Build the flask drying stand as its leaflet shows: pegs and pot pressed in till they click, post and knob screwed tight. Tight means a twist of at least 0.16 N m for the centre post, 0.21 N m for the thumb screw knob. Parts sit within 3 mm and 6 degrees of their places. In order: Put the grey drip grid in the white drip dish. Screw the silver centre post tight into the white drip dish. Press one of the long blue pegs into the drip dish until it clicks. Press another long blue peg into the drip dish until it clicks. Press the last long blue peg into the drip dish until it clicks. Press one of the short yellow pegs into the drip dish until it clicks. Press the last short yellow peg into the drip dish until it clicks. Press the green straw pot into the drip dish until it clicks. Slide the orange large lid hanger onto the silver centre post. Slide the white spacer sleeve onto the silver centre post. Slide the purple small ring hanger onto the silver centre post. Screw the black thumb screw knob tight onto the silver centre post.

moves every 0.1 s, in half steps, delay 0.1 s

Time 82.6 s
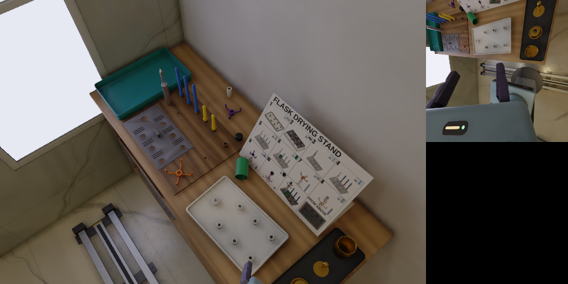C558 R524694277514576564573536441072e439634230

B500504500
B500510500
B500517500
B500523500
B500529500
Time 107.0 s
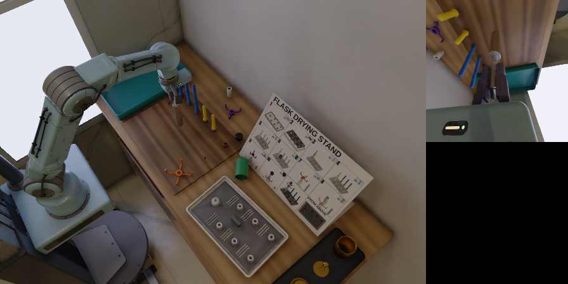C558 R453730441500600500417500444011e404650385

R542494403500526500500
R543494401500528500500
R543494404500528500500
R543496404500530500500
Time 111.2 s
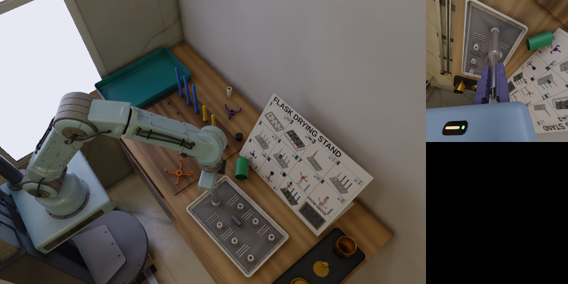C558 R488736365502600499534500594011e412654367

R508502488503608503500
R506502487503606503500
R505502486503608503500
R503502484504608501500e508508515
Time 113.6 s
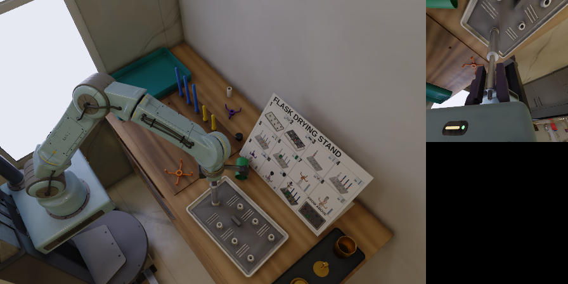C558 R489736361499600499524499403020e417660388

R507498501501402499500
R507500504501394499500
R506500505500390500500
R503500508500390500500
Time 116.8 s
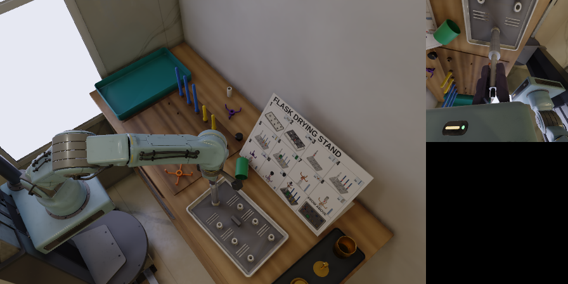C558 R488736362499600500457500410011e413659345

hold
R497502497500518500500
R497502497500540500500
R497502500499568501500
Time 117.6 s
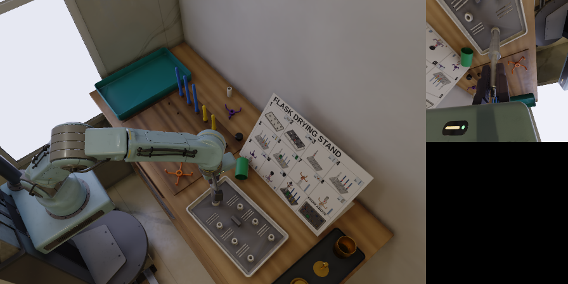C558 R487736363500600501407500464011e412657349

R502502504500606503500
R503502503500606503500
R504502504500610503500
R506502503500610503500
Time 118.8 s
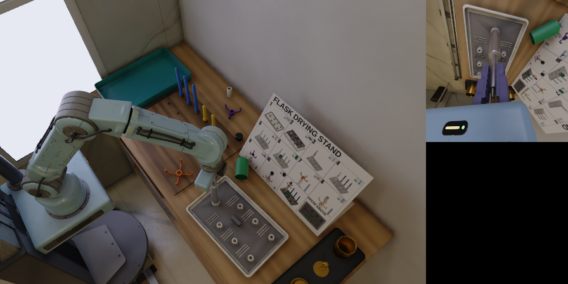C558 R488736365502600499551500586011e413654368

R507504490503610503500e510508522
R507504490501610501500
R505504488501612501500
R502504489501610501500
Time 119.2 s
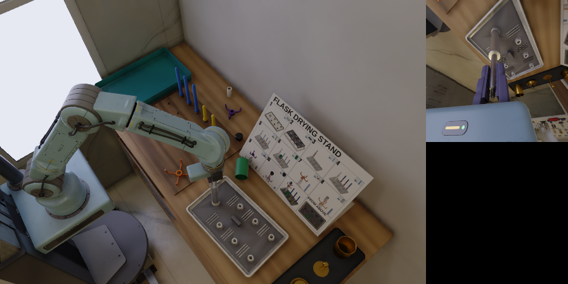C558 R489736364501600498598499520011e414655375

R502504489501610501500
R499504489501610501500
R498504490500612500500
R498504490500610500500
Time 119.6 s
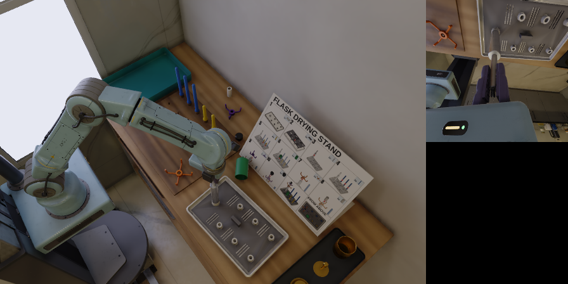C558 R489736363500600498581499441011e415657381

R497504492500610500500
R495504493500594500500
R497504494500570500500e502506515
R498504496500542500500
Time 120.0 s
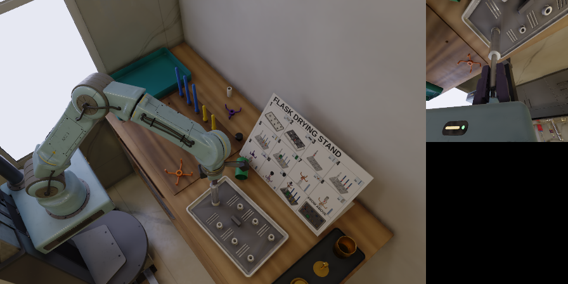C558 R489736362499600499514499401011e416660389

R498504496500520500500
hold
hold
R500504497500498500514
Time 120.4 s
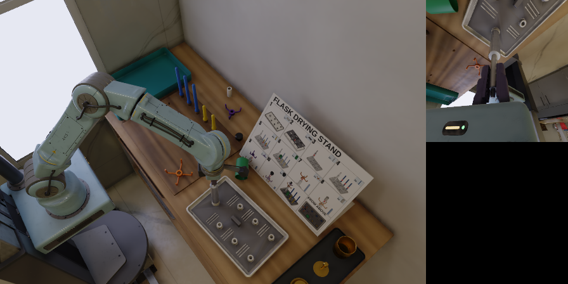C558 R488736362499600499505499400011e416660390

R500504497500498500509
hold
hold
R500500500500496500500
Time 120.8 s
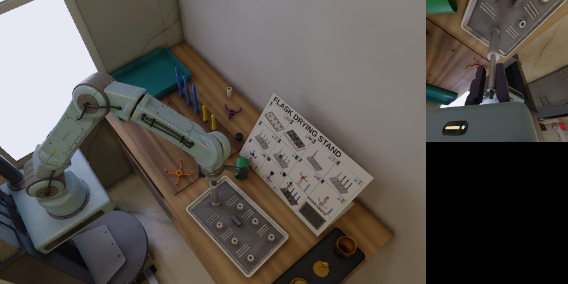C558 R488737362499600499505499400020e417660389

R501500499500478500500
R504500496500456500500
R506500497501426499500
R506500503501402499500
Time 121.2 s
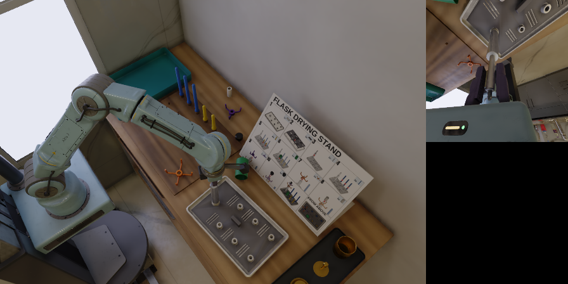C558 R489737361499600499529499404020e417660388

R506498505500392500500
R507500507500390500500
R505500507500390500500
R502500507500390500500
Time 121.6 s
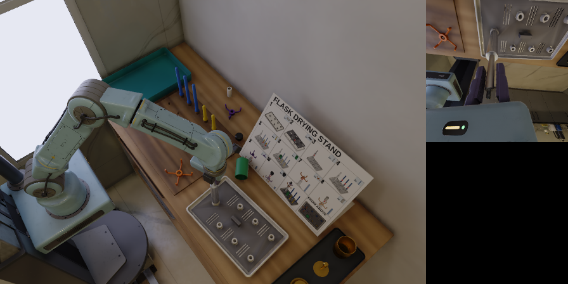C558 R490737362500600499590499456020e416658381

R500500508500392500500
R499500507501392499500
R496500507501390499500
R496500507500390500500
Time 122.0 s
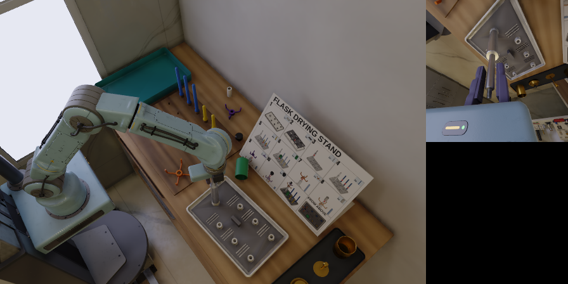C558 R490737364501600500593499536020e415656375

R496500507500390500500
R493500505500390500500
R492500503501388499500e492496464
R492500503501390499500
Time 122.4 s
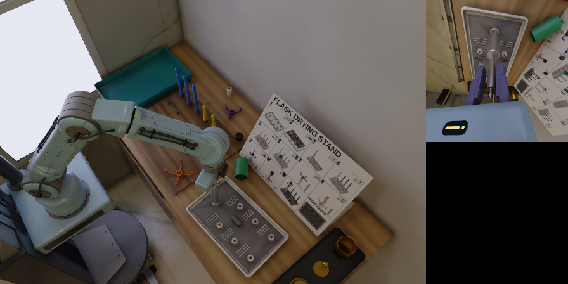C558 R489737365501600500537500593020e414655369

R491500498501390499500
R492498500500388500500
R493500496500390500500
R493500496501390499500
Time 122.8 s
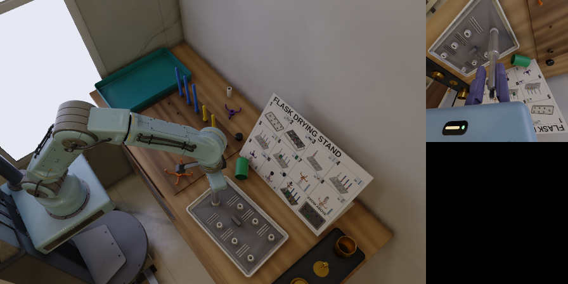C558 R487737365500600501455500590020e412655362

R494500495501392499500
R495500493501392499500
R497500492501396499500
R498500490501394499500
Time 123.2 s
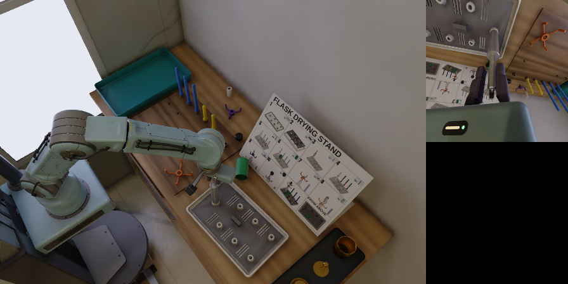C558 R486737364500600501404500529020e412655356

R501500493500394500500
R502500491500396500500e504510466
R504500493501394499500
R504500493501392499500
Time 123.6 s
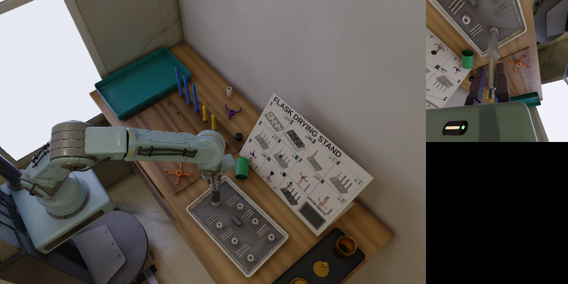C558 R486737362499600500412499452020e412657349

R504502498500410500500
R507500501500436500480
R506500503501464499500
R501500501500486500500
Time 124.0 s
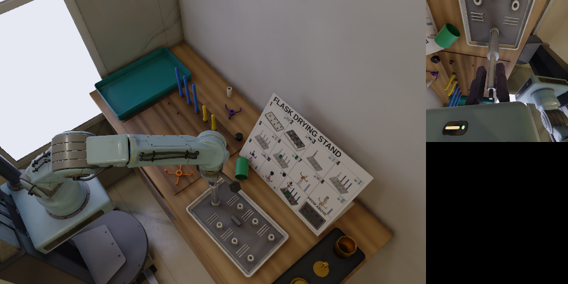C558 R488737362499600500454499411016e413659345

hold
hold
hold
hold
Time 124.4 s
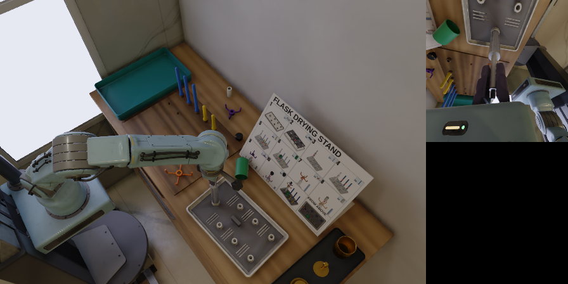C558 R488737362499600500457500410011e414659344

R499500499500516500500
R497500500500538500500
R496500502500564500500
R496500502499590501500
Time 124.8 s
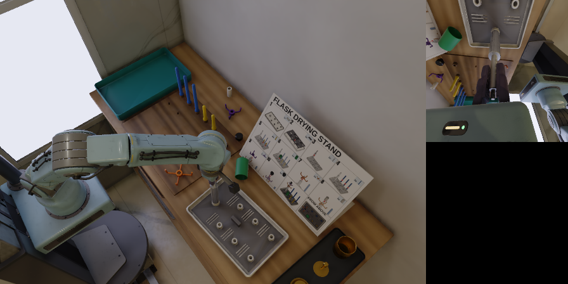C558 R488737362500600500435500424011e413658346

R497500503500602503500
R496500504500606503500
R499500504500604503500
R500500506500606503500e500496521
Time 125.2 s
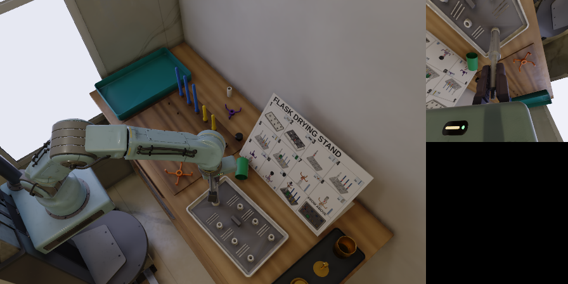C558 R487737363500600501402500482011e412656351

R502500504500606503500
R503500506500608503500
R504500504500610503500
R507502504500610503500
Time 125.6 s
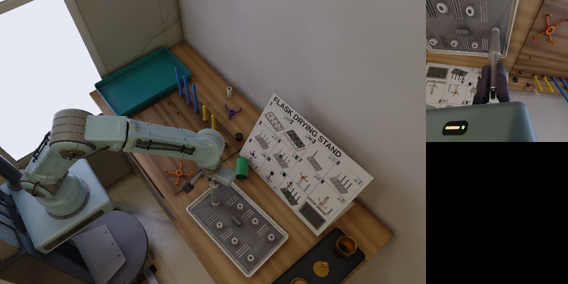C558 R487737364501600501419501559011e412655356

R509502502500610503500
R508502500502610504500
R508502500502610504500
R510502498502610504500
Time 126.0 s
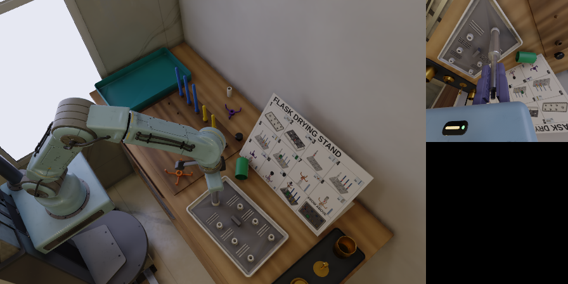C558 R488737365502600500489500599011e412654363

R510502495503612503500
R508502494503612503500e510506519
R508502494503610503500e510508519
R507502493503612503500e510508522
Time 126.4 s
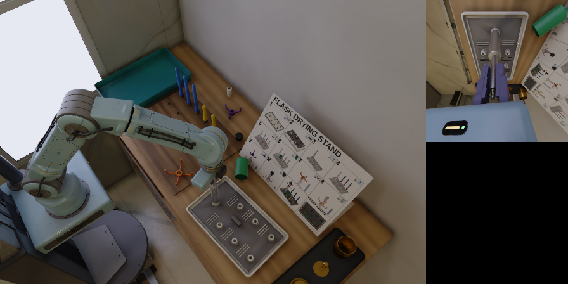C558 R489737365502600499566500575011e413655370

R505502491501610501500e510508522
R504502490501610501500
R502502489501610501500
R501502490503610500500
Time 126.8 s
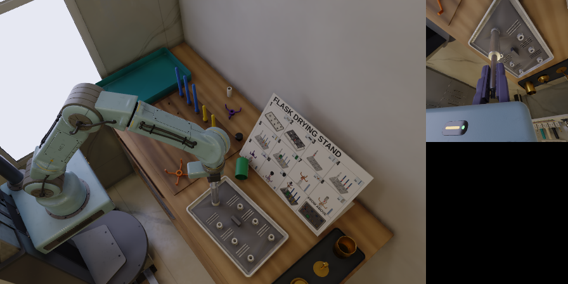C558 R489737364501600498600499501011e414656376

R498502490503610500500
R498502490501612501500
R497502492501610501500
R495502493500608500500
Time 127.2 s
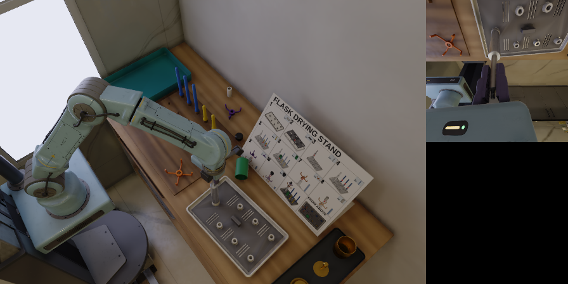C558 R489737363500600499568499427011e416658383

R494502495500598500500
R496502496500574500500
R497502497500546500500
R497502497500520500500
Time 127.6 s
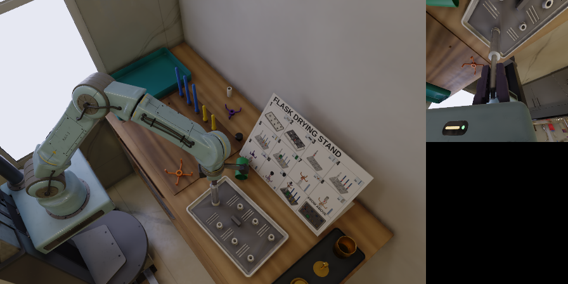C558 R488737362499600499508499400011e417660390

R499502499
R499502499500500500500
hold
R499502499500500500514
R499502499500498500509
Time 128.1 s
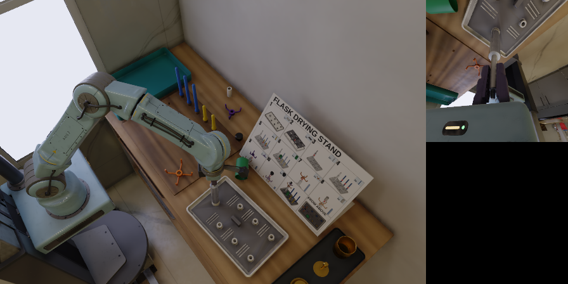C558 R488737362499600499505499400011e417660390

hold
hold
R501500499500492500500
R503500497500470500500
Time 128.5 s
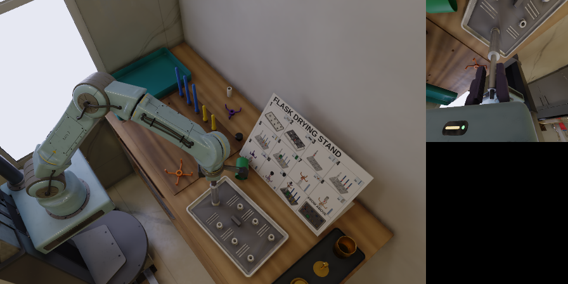C558 R488737362499600499506499400020e417660390

R506498497500442500500
R507498498500416500500
R506498503501398499500
R506500505501390499500
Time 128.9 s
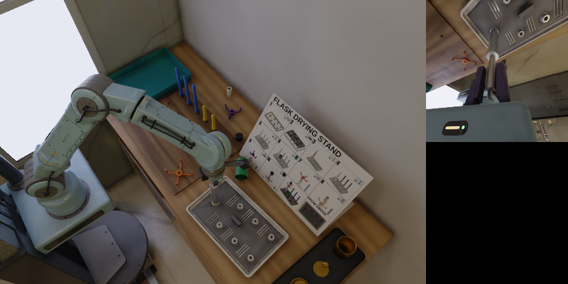C558 R489737361499600499544499410020e417659386

R505500507500390500500
R505500507500388500500e497492462
R502500507500390500500
R499500507500390500500
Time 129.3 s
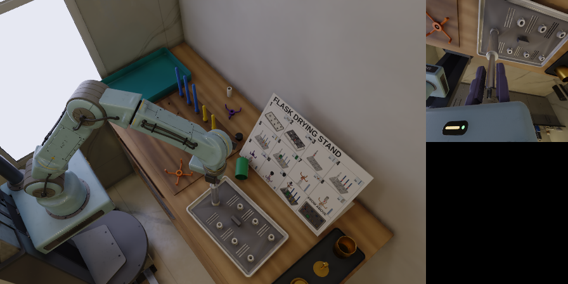C558 R490737363501600499596499473020e416657379

R499500510500390500500
R496500507501392499500
R495500506501390499500
R495500506500390500500
